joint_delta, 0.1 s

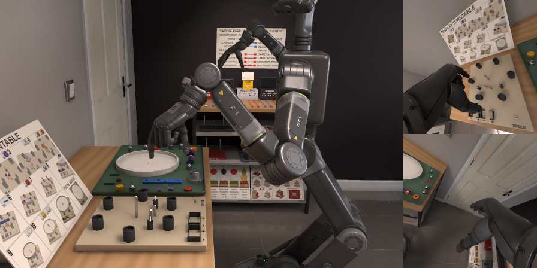R joints 80 88 -37 135 -88 95 -134, 305 -330 353, 0 0 -100, 100 0 0, 96, tips 15 -12 123, 21 106 124, 4 106 125, -13 107 122, -28 104 102. L joints 2 52 38 120 40 -108 29, 332 540 217, 1 0 -100, -78 -62 0, 56, tips 15 2 125, 15 -95 126, 6 -44 74, -10 -40 66, -22 -39 60. Torso joints 361. Base. Camera 40 1368 524, 23 -93 -28, -97 -24 1

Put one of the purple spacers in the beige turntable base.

R500499500500500501500500 L462517462518527553538486t500490493i500511489m500500501r500500500l500500500
